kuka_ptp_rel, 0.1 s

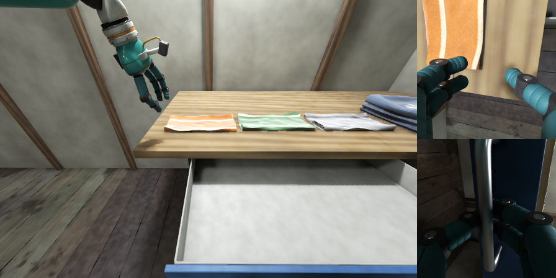R joints 23 60 -107 122 -63 -91 123, 237 -267 743, 93 1 -37, 37 0 93, 0, tips 0 -4 144, 12 1 144, -12 0 144. L joints 74 46 -55 80 -103 76 -137, 595 139 948, 26 -24 -94, -96 1 -27, 39, tips 0 29 146, 12 -28 147, -12 -28 147. Torso joints 488. Base. Head 0 32. Camera 198 0 1067, 85 0 -53, 0 -100 0

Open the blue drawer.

R: PTP_REL {A1 -0.31, A2 -0.03, A3 -0.09, A4 0.01, A5 -0.34, A6 -0.18, A7 -0.03}
